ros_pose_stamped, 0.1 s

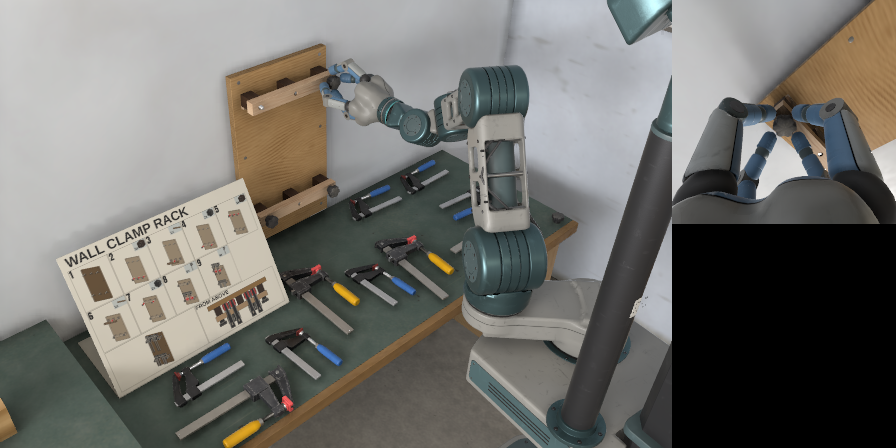R 765 51 416, 99 12 0, -12 99 -6, 37, tips 0 -28 157, 28 0 158, 0 28 157, -28 0 158. Base. Camera -404 855 1119, 65 -45 -61, -57 -83 0
pose: {position: {x: 0.7646, y: 0.0513, z: 0.4163}, orientation: {x: -0.063, y: 0.705, z: 0.019, w: 0.707}}
gripper: {position: 0.0373}
thumb: {thumb_x: 0.0000, thumb_y: -0.0279, thumb_z: 0.1570}
index: {index_x: 0.0280, index_y: 0.0000, index_z: 0.1577}
middle: {middle_x: 0.0000, middle_y: 0.0284, middle_z: 0.1571}
ring: {ring_x: -0.0284, ring_y: 0.0000, ring_z: 0.1578}
base: {forward: 0.0000, left: 0.0000, turn_left: 0.000}

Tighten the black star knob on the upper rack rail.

pose: {position: {x: 0.7644, y: 0.0514, z: 0.4163}, orientation: {x: -0.214, y: 0.673, z: -0.134, w: 0.695}}
gripper: {position: 0.0374}
thumb: {thumb_x: 0.0000, thumb_y: -0.0277, thumb_z: 0.1570}
index: {index_x: 0.0279, index_y: 0.0000, index_z: 0.1577}
middle: {middle_x: 0.0000, middle_y: 0.0281, middle_z: 0.1579}
ring: {ring_x: -0.0283, ring_y: 0.0000, ring_z: 0.1579}
